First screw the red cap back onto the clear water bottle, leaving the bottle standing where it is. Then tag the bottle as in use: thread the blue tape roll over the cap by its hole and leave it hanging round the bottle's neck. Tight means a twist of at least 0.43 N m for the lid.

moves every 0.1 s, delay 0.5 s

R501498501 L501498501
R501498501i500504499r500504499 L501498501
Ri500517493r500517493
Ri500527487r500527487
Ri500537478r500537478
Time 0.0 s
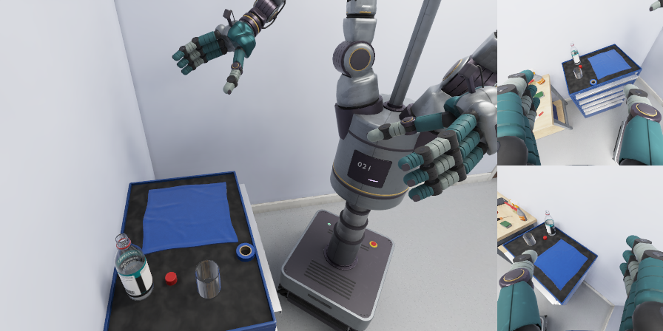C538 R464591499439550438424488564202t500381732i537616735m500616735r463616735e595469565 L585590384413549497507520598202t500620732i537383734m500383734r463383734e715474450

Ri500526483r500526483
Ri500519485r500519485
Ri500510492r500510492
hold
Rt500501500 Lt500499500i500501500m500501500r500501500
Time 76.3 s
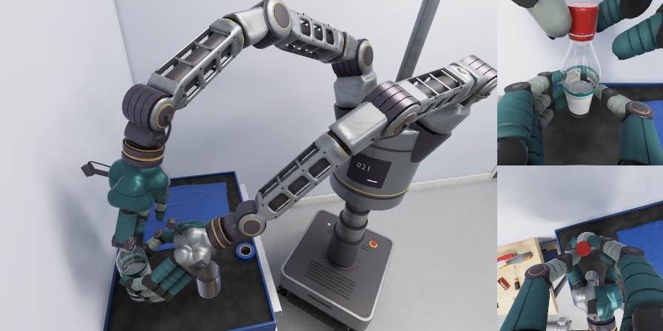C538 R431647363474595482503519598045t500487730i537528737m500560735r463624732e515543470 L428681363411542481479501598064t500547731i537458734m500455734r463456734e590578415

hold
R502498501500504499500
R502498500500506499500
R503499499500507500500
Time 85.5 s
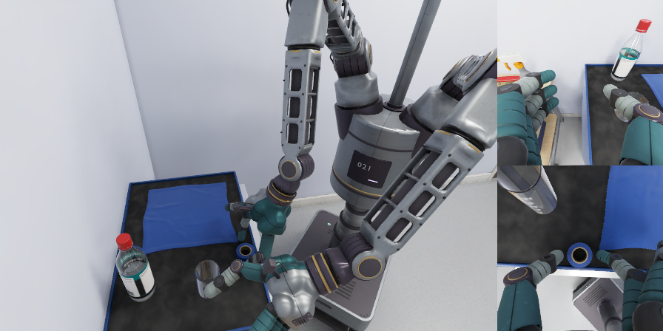C538 R503700398463593492473498596078t500446732i537665706m500552735r463664706e542521459 L487666325411542481479501598110t500571732i537432735m500432735r463432735e627548388

hold
hold
hold
Rt500506500m500494500
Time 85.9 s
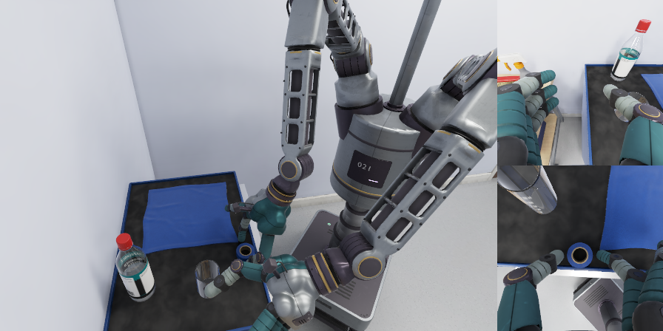C538 R503700398463593491473498596078t500446732i537665706m500552735r463664706e542521459 L487666325411542481479501598110t500571732i537432735m500432735r463432735e627549388

Rt500511500m500488500
Rt500512500m500487500
Rt500502499i500499501m500497499r500499501
Rt500505499i500495504m500493498r500495505
Rt500507498i500490508m500489497r500490508
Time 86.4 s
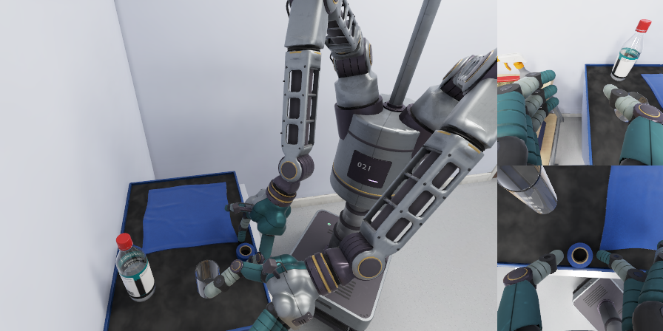C538 R503700398463593492473498596076t500446732i537665706m500551735r463664706e542521459 L487666325411542481479501598110t500571732i537432735m500432735r463432735e627548388

Ri500490508r500490508
Rt500508499i500490508r500490508
Ri500490507r500490507
Ri500489507m500490498r500489507
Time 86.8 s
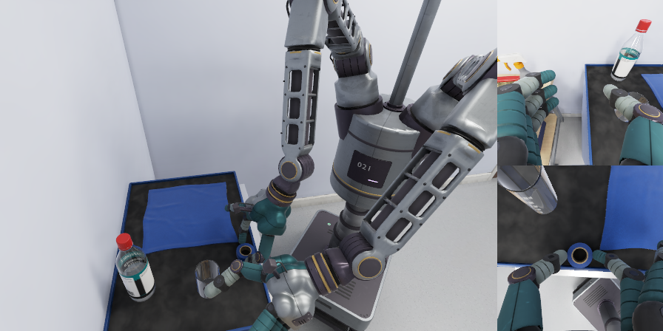C538 R503701398463593492473498596058t500454732i537661709m500541734r463662709e542521459 L487666325411542481479501598110t500571732i537432735m500432735r463432735e627548388

Ri500489507r500489507
Rt500507498i500489507r500489507
Ri500489506r500489506
R501494500i500489506r500489506
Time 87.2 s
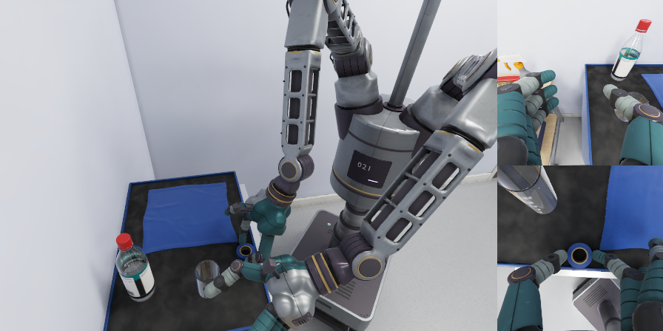C538 R503700398463593492473498596057t500455732i537648719m500540734r463648719e542521459 L487666325411542481479501598110t500571732i537432735m500432735r463432735e627548388

R502485500i500489505r500489506
R501473500i500491504r500489506
R499462501r500490505
R492455498
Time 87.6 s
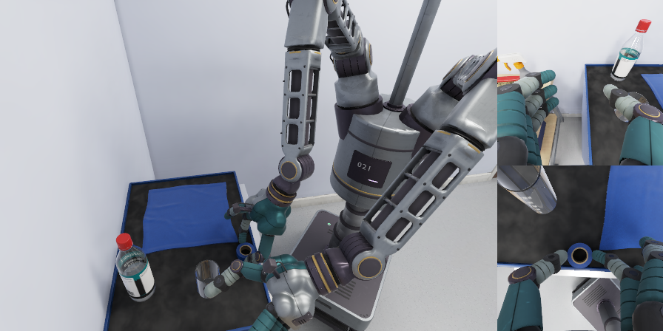C538 R503700398463593493473497596057t500456732i537636726m500540734r463641723e542521459 L487666325411542481479501598110t500571732i537432735m500432735r463432735e627548388

R481452492500499500500
R470455487501498499500
R461459484501498499500
R457463482500498499500
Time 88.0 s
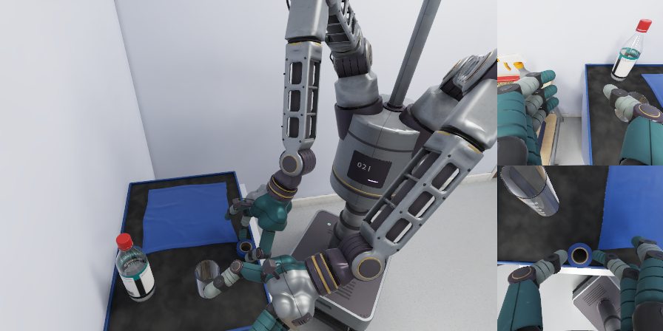C538 R503692398463592491472498596057t500456732i537625732m500540734r463628731e542515464 L487666325411542481479501598110t500571732i537432735m500432735r463432735e627548388

R456463481500497500500
R456462481499497500500
R457462482499497500500
R458463482499497501500
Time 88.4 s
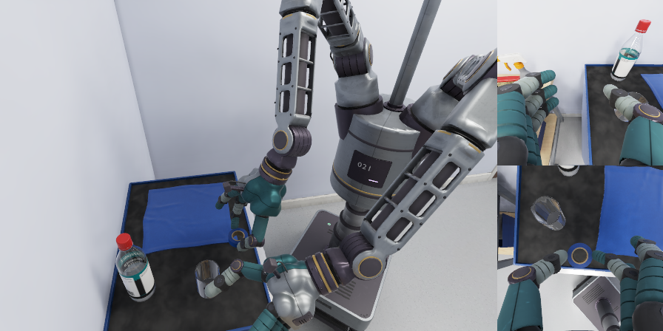C538 R491672392464593491470497595057t500456732i537624732m500540734r463625732e537509475 L487666325411542480479501598110t500571732i537432735m500432735r463432735e627548388

R458463481498497501500
R458463480498497501500
R457463482
R459464482499497501500
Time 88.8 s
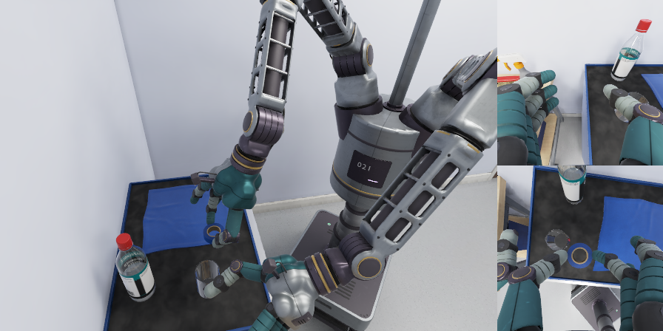C538 R475660385465593490467497594057t500456732i537624732m500540734r463625732e530511481 L487666325411542480479501598110t500571732i537432735m500432735r463432735e627548388

R461465482
R462470483498498502500
R464477483498498502500
R465486485
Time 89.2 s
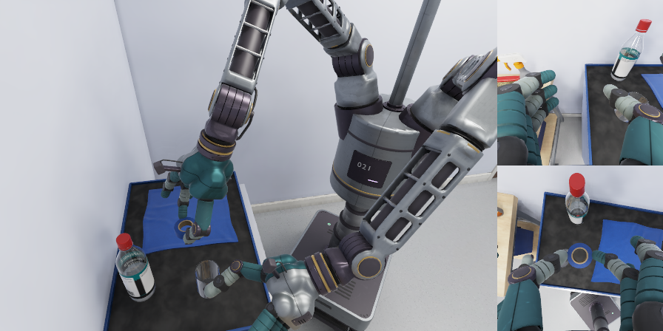C538 R455644377466593489463497593057t500456732i537624732m500540734r463625732e524515483 L487666325412542480479501598110t500571732i537432735m500432735r463432735e627548388

R467493486
R471500489
R477504490
R485507493
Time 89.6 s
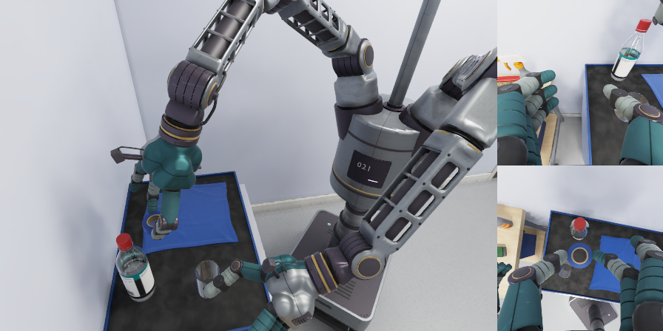C538 R442634371467593488460498592057t500456732i537624732m500540734r463625732e520524479 L487666325412542480479501598110t500571732i537432735m500432735r463432735e627548388

R494510496
R500509499e502508492
hold
hold
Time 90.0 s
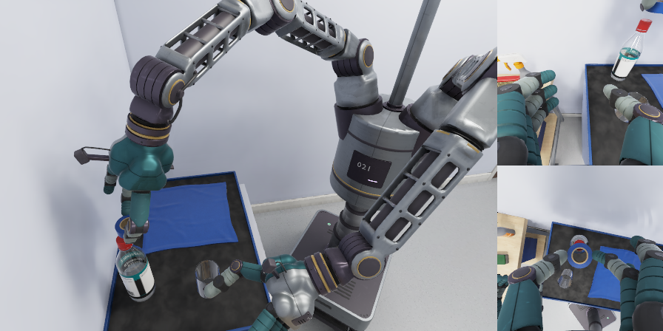C538 R429634366467594487460498591057t500456732i537624732m500540734r463625732e517536472 L487666325412542480479501598110t500571732i537432735m500432735r463432735e627548388

hold
hold
hold
hold
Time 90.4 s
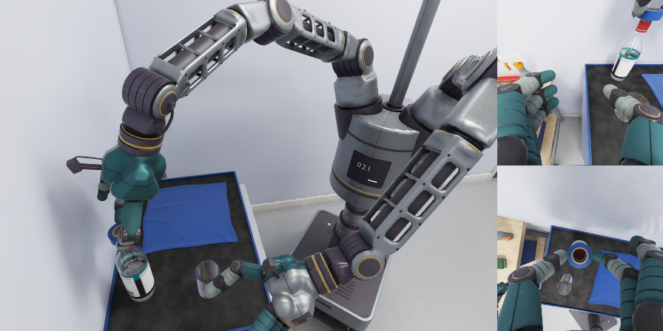C538 R426637365465593486460498592057t500456732i537624732m500540734r463625732e517539471 L487666325411542480479501598110t500571732i537432735m500432735r463432735e627548388

hold
hold
hold
hold
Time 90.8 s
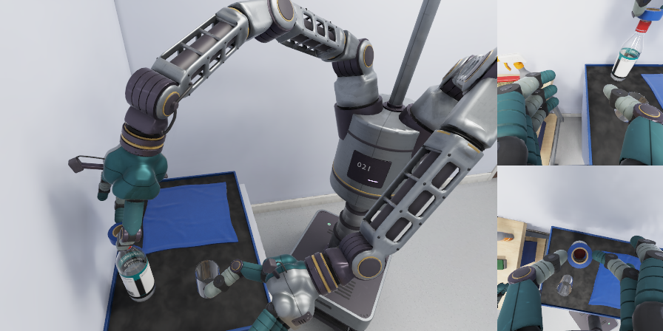C538 R427637365465593486460498592057t500456732i537624732m500540734r463625732e517538471 L487666325411542481479501598110t500571732i537432735m500432735r463432735e627548388

R501498500
R500498500
R500499500
R502500500
R503501501
R503500501
R502500501
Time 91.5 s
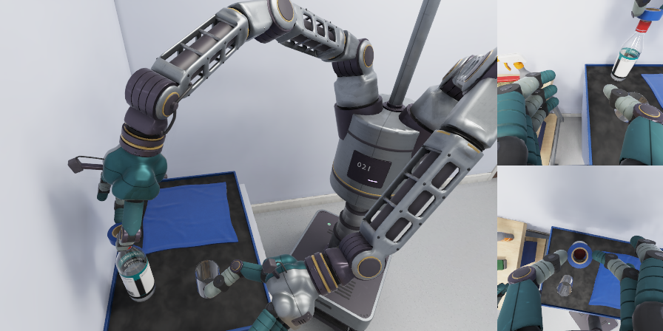C538 R426637364465593486460498592057t500456732i537624732m500540734r463625732e517539471 L487666325411542481479501598110t500571732i537432735m500432735r463432735e627548388

R502500501
R502500501
R502500501
R502501501
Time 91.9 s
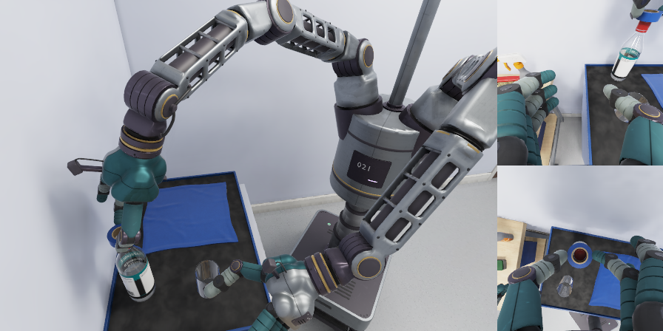C538 R426639364465593486460498592057t500456732i537624732m500540734r463625732e517539470 L487666325411542481479501598110t500571732i537432735m500432735r463432735e627548388

R502502501
R502498501
R502497501
hold
hold
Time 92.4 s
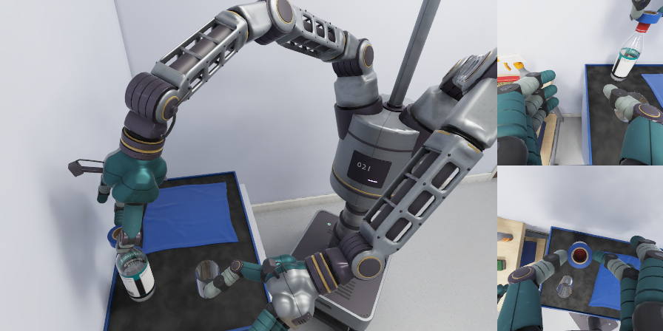C538 R426639364465593486460498592057t500456732i537624732m500540734r463625732e517539470 L487666325411542481479501598110t500571732i537432735m500432735r463432735e627548388

hold
hold
hold
hold
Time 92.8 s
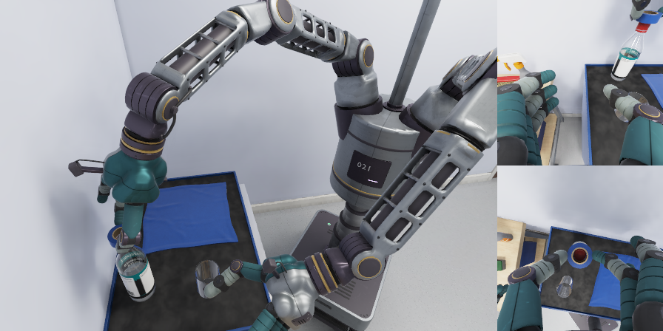C538 R426639364465593486460498592057t500456732i537624732m500540734r463625732e517540470 L487666325411542481479501598110t500571732i537432735m500432735r463432735e627548388

R502498500
R502499500
hold
R502500501
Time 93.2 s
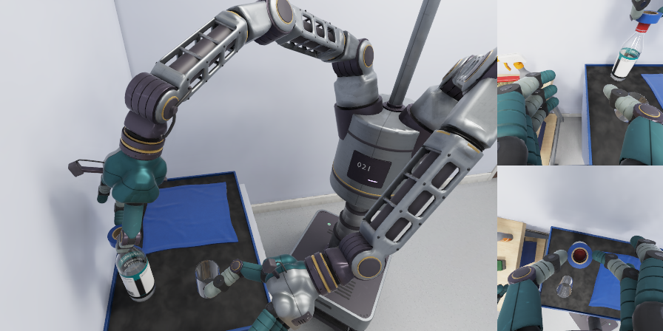C538 R426639364465593486460498592057t500456732i537624732m500540734r463625732e517539470 L487666325411542481479501598110t500571732i537432735m500432735r463432735e627548388

hold
R502499501
hold
hold
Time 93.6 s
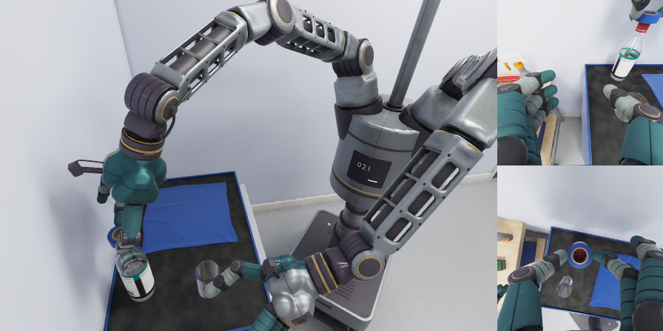C538 R426640364465593486460498592057t500456732i537624732m500540734r463625732e517540470 L487666325411542481479501598110t500571732i537432735m500432735r463432735e627548388

R502499501
R502501501
R502503501
R502504501
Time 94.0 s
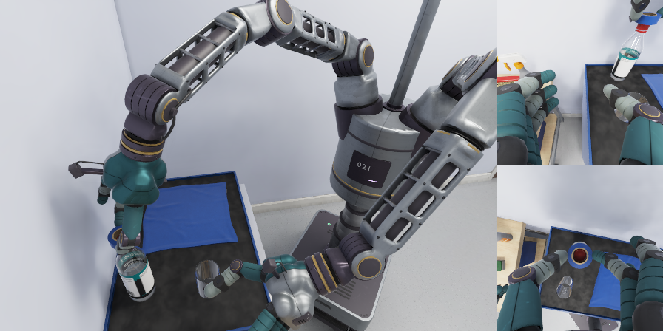C538 R426640364465593486460498592057t500456732i537624732m500540734r463625732e516540470 L487666325411542481479501598110t500571732i537432735m500432735r463432735e627548388

R502504501
R503504501
R503503501
R502503501
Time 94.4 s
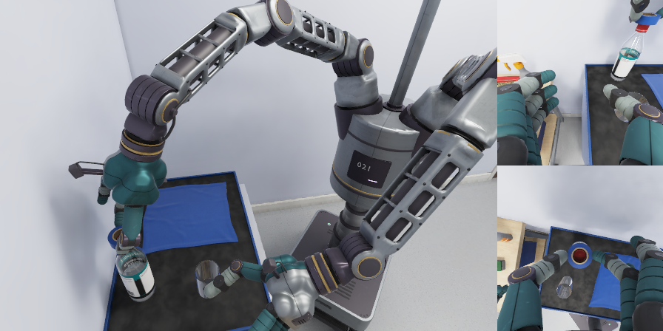C538 R426641364465593486460498592057t500456732i537624732m500540734r463625732e516541470 L487666325411542481479501598110t500571732i537432735m500432735r463432735e627548388

R502504501
R502504501
R502504500
R502503500
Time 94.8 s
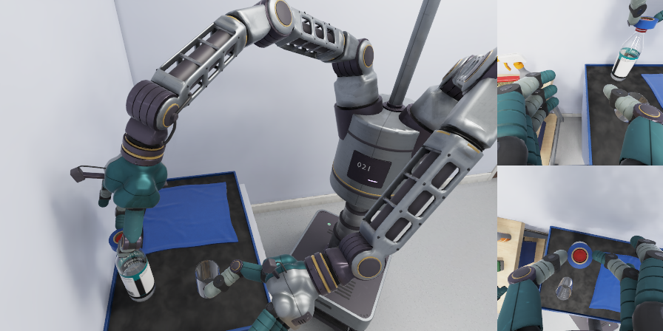C538 R426643364465593486460498592057t500456732i537624732m500540734r463625732e516541470 L487666325411542481479501598110t500571732i537432735m500432735r463432735e627548388

R502504501
R502504501
R502504501
R502504501
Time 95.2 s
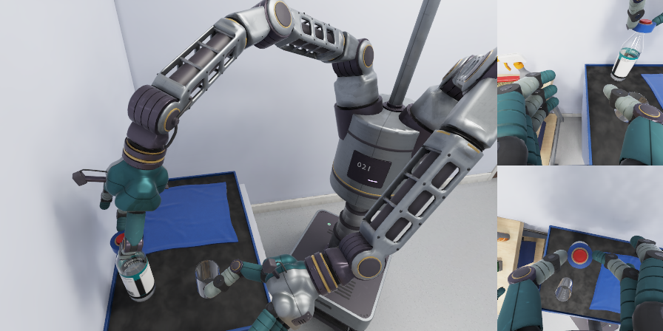C538 R426646364465593486460498592057t500456732i537624732m500540734r463625732e516542470 L487666325411542481479501598110t500571732i537432735m500432735r463432735e627548388

R502503501
R502503501
R502502501
R502501501
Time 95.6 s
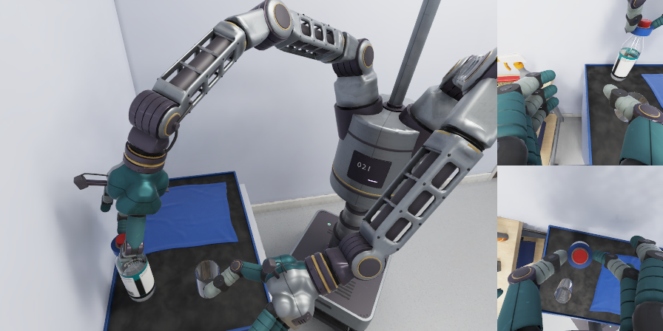C538 R426648364465593486460498591057t500456732i537624732m500540734r463625732e515543470 L487666325411542481479501598110t500571732i537432735m500432735r463432735e627548388

hold
hold
R502498501
hold
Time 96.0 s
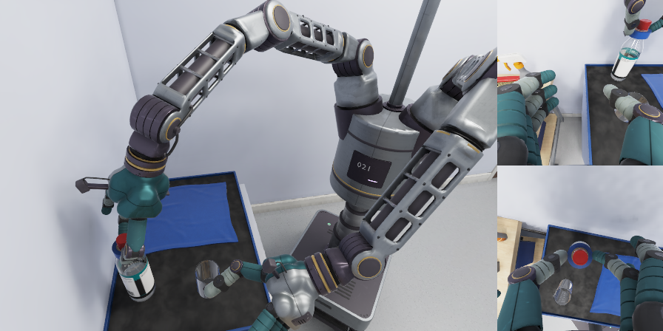C538 R426650364465593486460498592057t500456732i537624732m500541734r463625732e515544470 L487666325411542481479501598110t500571732i537432735m500432735r463432735e627548388

hold
hold
hold
hold
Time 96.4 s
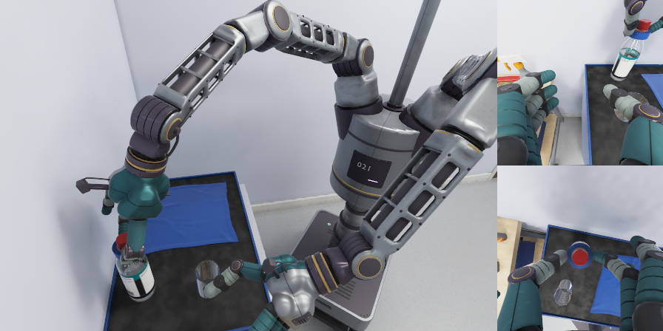C538 R426650364465593486460498592057t500456732i537624732m500541734r463625732e515544470 L487666325411542481479501598110t500571732i537432735m500432735r463432735e627548388

Rt500503499m500495499
Rt500501500m500499500
Rt500499500m500501500
Rt500498500m500502500
Rt500498500m500502500
Rt500497500m500503500
Rt500492500i500517492m500509500r500516492
Rt500486500i500522488m500513500r500525486
Rt500486500i500522487m500514500r500526485
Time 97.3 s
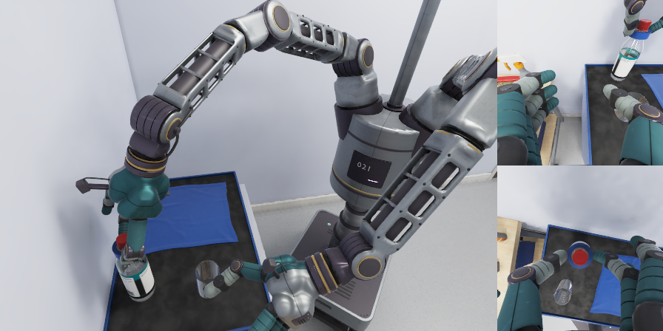C538 R426651364465593486460498591061t500454732i537624732m500543735r463625732e515544470 L487666325411542481479501598110t500571732i537432735m500432735r463432735e627548388

Ri500521485r500521485
Ri500516488r500515488
Ri500512491m500502500r500506494
Ri500508494r500510491
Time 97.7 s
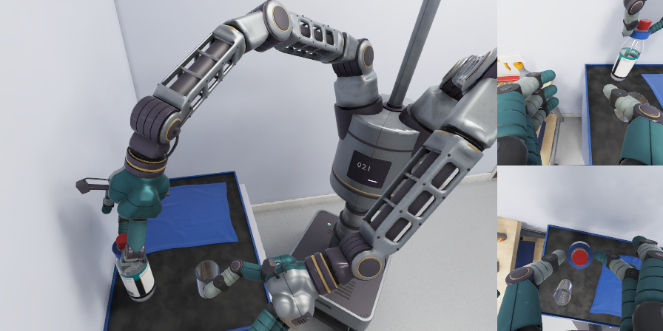C538 R426651364465593486460498592080t500445732i537641723m500553735r463643723e515544470 L487666325411542481479501598110t500571732i537432735m500432735r463432735e627548388

Rr500504496
Rr500508493
Rr500504496
Rr500504496
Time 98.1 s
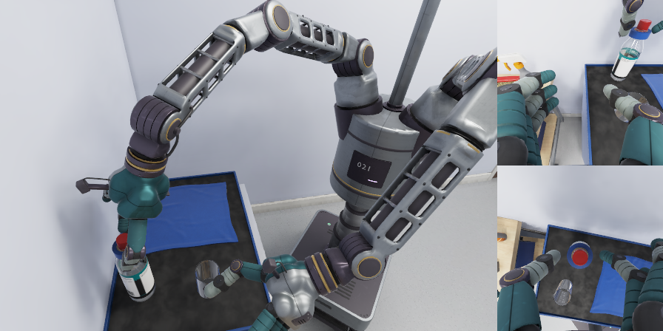C538 R426651364465593486460498592093t500438732i537659710m500559735r463656714e515544470 L487666325411542481479501598110t500571732i537432735m500432735r463432735e627548388

R502497501r500506494
R503493501r500504496
R505487502r500504496
R508478503
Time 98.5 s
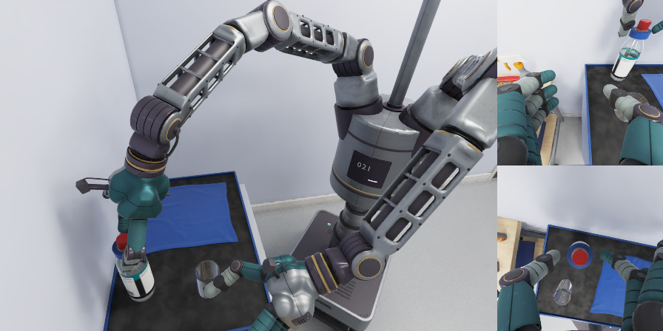C538 R426651364465593486460498592094t500438732i537664707m500560735r463658712e515544470 L487666325411542481479501598110t500571732i537432735m500432735r463432735e627548388

R510470504r500509492
R513462507
R518457514
R523459523
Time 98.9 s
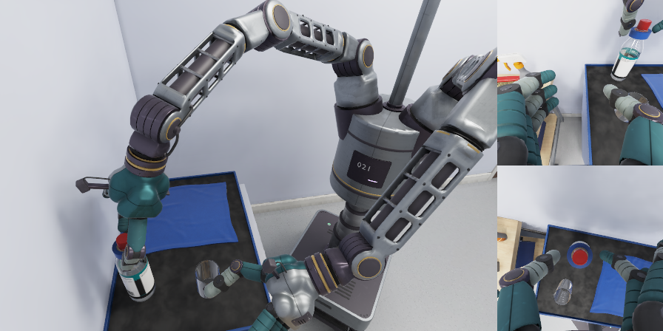C538 R427648364465593486460498592094t500438732i537664707m500560735r463654715e515543470 L487666325411542481479501598110t500571732i537432735m500432735r463432735e627548388

R528466533r500506494
R530475538r500506494
R529480538e509468527
R526483534r500504496e509474522
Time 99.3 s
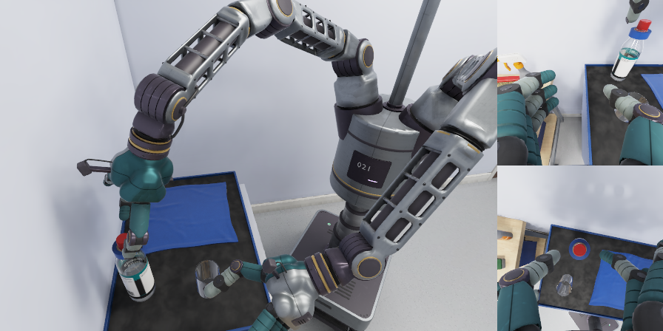C538 R431636367464592486460498592094t500438732i537664707m500560735r463659711e517532476 L487666325411542481479501598110t500571732i537432735m500432735r463432735e627548388

R523485531e508480519
R521487528r500504496
R518489525r500504496
R516489521r500504496
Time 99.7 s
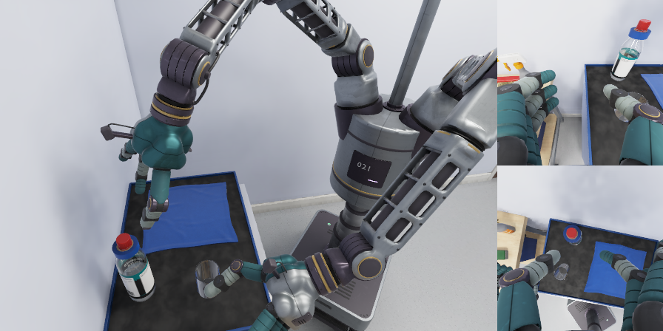C538 R443624382463592485459499591094t500438732i537664707m500560735r463659711e522512491 L487666325411542481479501598110t500571732i537432735m500432735r463432735e627548388

R513490518r500504496
R510493512r500504496
R506496506r500504497
Rr500505496
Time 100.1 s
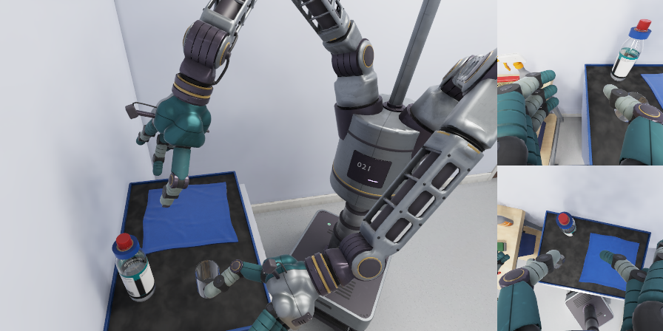C538 R450620393464592485459499591094t500438732i537664707m500560735r463656713e526502502 L487666325411542481479501598110t500571732i537432735m500432735r463432735e627549388

hold
Rr500506494
Rr500506494
Rr500506494
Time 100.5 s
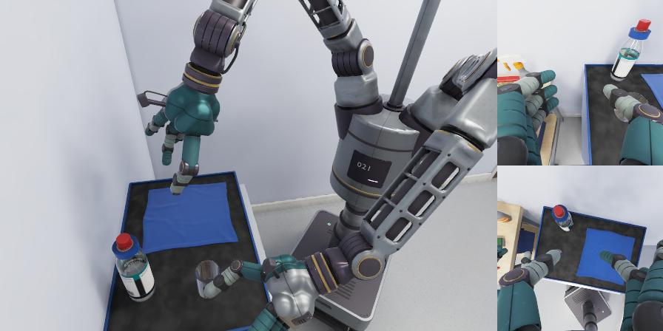C538 R453618397464592486460499591094t500438732i537664707m500560735r463655715e528498506 L487666325411542481479501598110t500571732i537432735m500432735r463432735e627549388

Rr500504496
hold
hold
Rr500508492
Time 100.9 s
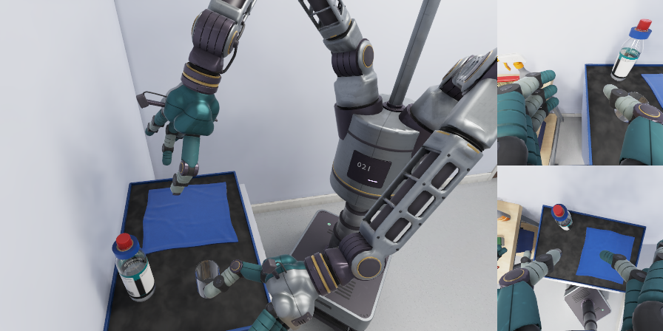C538 R453618397465593486460498591094t500438732i537664707m500560735r463657713e528498506 L487666325411542481479501598110t500571732i537432735m500432735r463432735e627548388

hold
Rr500509492
hold
Rr500504497
Rr500506494
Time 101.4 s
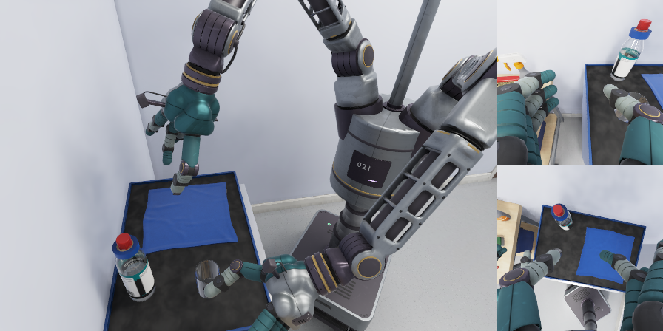C538 R453618397465593486460498591094t500438732i537664707m500560735r463656714e528499506 L487666325411542481479501598110t500571732i537432735m500432735r463432735e627548388

hold
Rr500504496
hold
hold
hold
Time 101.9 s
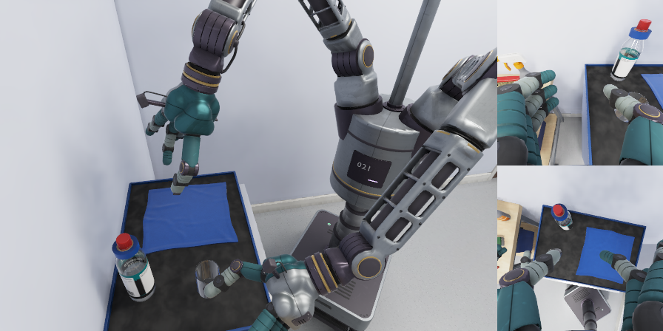C538 R453618397465593486460498591094t500438732i537664707m500560735r463661710e528498506 L487666325411542481479501598110t500571732i537432735m500432735r463432735e627548388

hold
hold
hold
hold
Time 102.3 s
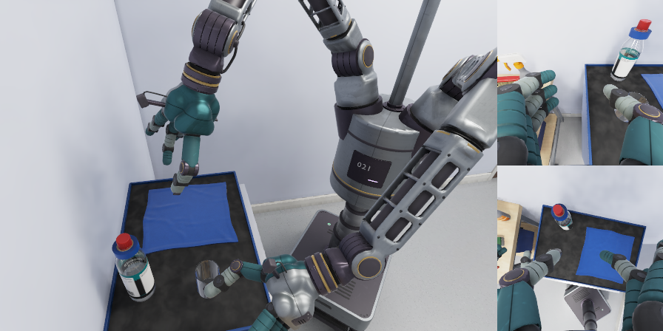C538 R453618397465593486460498591094t500438732i537664707m500560735r463662708e528498506 L487666325411542481479501598110t500571732i537432735m500432735r463432735e627548388

done
